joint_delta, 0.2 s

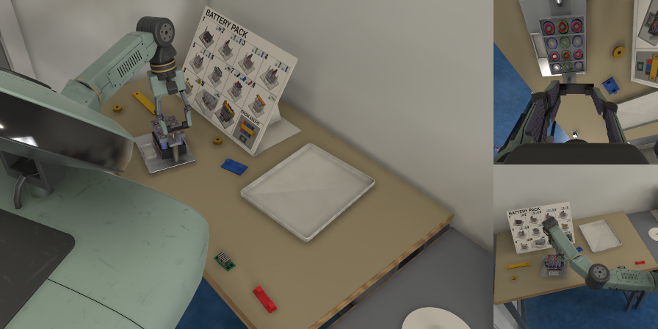R joints -57 102 85 64 70 104 127, 780 217 137, -10 -18 -98, 68 -73 6, 55. Torso joints 618. Base. Camera -119 -362 925, 69 29 -67, 39 -92 0

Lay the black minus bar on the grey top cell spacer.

R520494514432513505516491
